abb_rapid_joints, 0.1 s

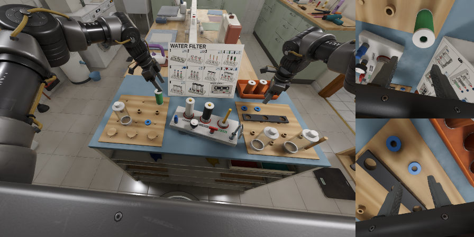R joints 101 28 -126 49 -71 27 -133, 655 -421 982, 0 0 -100, 91 -42 0, 46. L joints 103 20 -115 68 -54 34 -123, 653 139 1034, 0 -42 -91, 100 0 0, 60. Torso joints 778. Camera 124 7 1465, 59 5 -80, 9 -100 0
T_ROB_R: MoveAbsJ [100.6,28.2,-126.1,49.1,-71.5,27.0,-132.6], vmax, fine, tool0;
T_ROB_R: g_MoveTo 46.4;
T_ROB_L: MoveAbsJ [103.2,20.2,-114.6,68.0,-54.2,34.0,-122.8], vmax, fine, tool0;
T_ROB_L: g_MoveTo 60.4;
Set_torso [778.4];

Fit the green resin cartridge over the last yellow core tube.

T_ROB_R: MoveAbsJ [100.7,28.3,-126.1,49.2,-71.5,27.0,-132.6], vmax, fine, tool0;
T_ROB_L: MoveAbsJ [101.8,20.9,-115.9,65.9,-52.9,34.9,-125.2], vmax, fine, tool0;
